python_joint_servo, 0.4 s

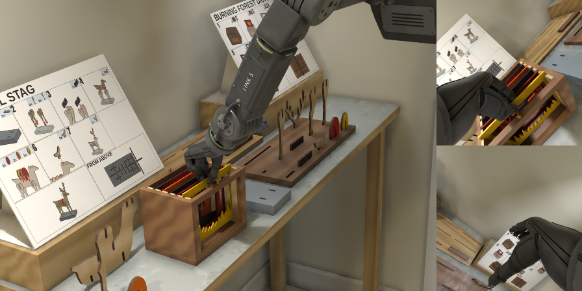R joints 126 27 -99 112 -95 81 -95, 473 -25 519, 0 0 -100, 100 0 0, 81, tips 13 -10 103, 18 89 104, 3 89 105, -11 90 102, -24 88 86. L joints 23 100 -81 107 82 12 2, 329 473 151, 11 -6 -99, -98 17 -12, 0, tips 12 -31 104, 20 -44 105, 5 -41 105, -9 -36 47, -18 -36 43. Torso joints 879. Base. Camera -469 1533 763, 54 -75 -38, -82 -57 -5
right.servo_j([2.199, 0.470, -1.737, 1.954, -1.651, 1.416, -1.651])
right.gripper.move(0.081)
right.move_thumb(0.013, -0.010, 0.103)
right.move_index(0.018, 0.089, 0.104)
right.move_middle(0.003, 0.089, 0.105)
right.move_ring(-0.011, 0.090, 0.102)
right.move_little(-0.024, 0.088, 0.086)
left.servo_j([0.396, 1.750, -1.418, 1.869, 1.437, 0.213, 0.036])
left.gripper.move(0.000)
left.move_thumb(0.012, -0.031, 0.104)
left.move_index(0.020, -0.044, 0.105)
left.move_middle(0.005, -0.041, 0.105)
left.move_ring(-0.009, -0.036, 0.047)
left.move_little(-0.018, -0.036, 0.043)
torso.move(0.879)
base.move(0.000, 0.000, 0.000)

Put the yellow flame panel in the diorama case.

left.servo_j([0.397, 1.750, -1.419, 1.869, 1.439, 0.213, 0.033])
left.gripper.move(0.004)
left.move_thumb(0.012, -0.029, 0.104)
left.move_index(0.020, -0.046, 0.105)
left.move_middle(0.005, -0.044, 0.105)
left.move_little(-0.018, -0.035, 0.043)
